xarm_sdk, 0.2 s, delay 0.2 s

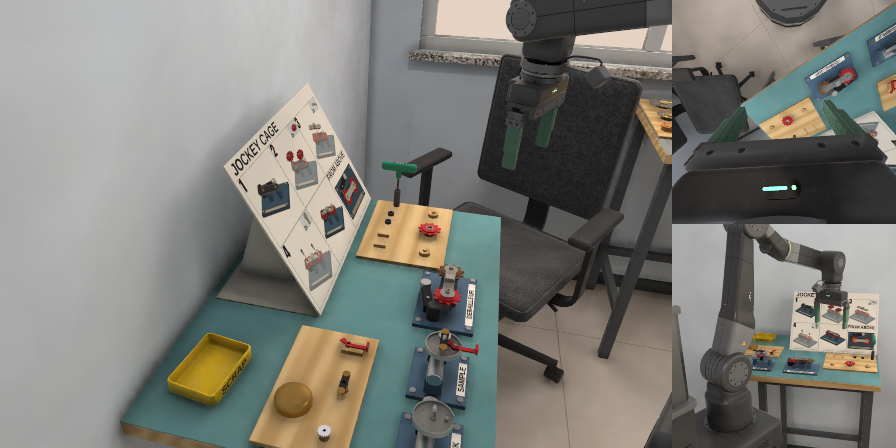R 500 -90 252, 0 0 -100, 0 100 0, 110. Base. Camera 163 755 635, 57 -63 -53, -74 -68 1
arm.set_servo_cartesian([500.4, -90.0, 251.7, -180.0, -0.2, -180.0])
arm.set_gripper_position(850)
base.move(0.0, 0.0, 0.0)

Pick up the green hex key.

arm.set_servo_cartesian([498.7, -90.7, 252.5, -180.0, 0.0, -180.0])
base.move(11.1, 5.0, 0.0)
